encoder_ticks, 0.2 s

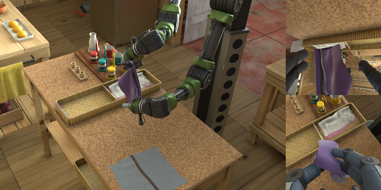R joints -54 58 50 -52 -108 -144, 526 199 320, -11 -52 -85, -98 20 0, 0, tips 0 -6 141, 12 5 143, -12 6 144. L joints 33 20 82 65 -94 166, 545 305 173, -15 -80 -58, 98 -21 3, 90, tips 0 54 146, 12 -53 147, -12 -53 147. Torso joints 661. Base. Camera 986 1447 1183, -31 -73 -61, -93 36 3
1434,2712,2621,1457,824,412,0,0,-6,141,12,5,143,-12,6,144,2423,2280,2983,2790,980,3938,90,0,54,146,12,-53,147,-12,-53,147,661,0,0,2048

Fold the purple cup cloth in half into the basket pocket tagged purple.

1434,2712,2621,1457,824,412,0,0,5,136,12,-4,139,-12,-3,139,2423,2280,2983,2790,980,3938,90,0,54,146,12,-53,147,-12,-53,147,661,0,0,2048
